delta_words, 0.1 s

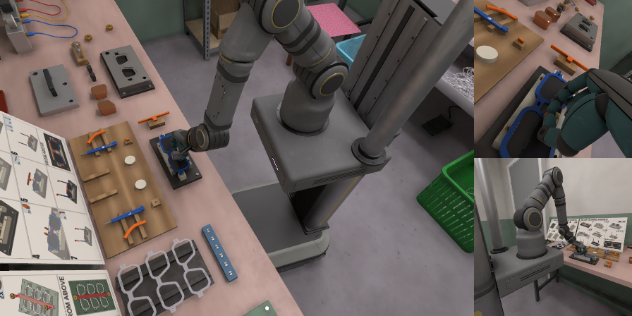R -112 742 518, -24 96 -12, -46 0 89, 0, tips 14 31 90, 17 45 91, 6 38 53. Base. Camera 1580, 7 82 57, 100 -9 0

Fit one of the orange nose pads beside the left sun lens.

R right 1 down 7 tipaway 0t501513493i501489493m500500500 B500500500
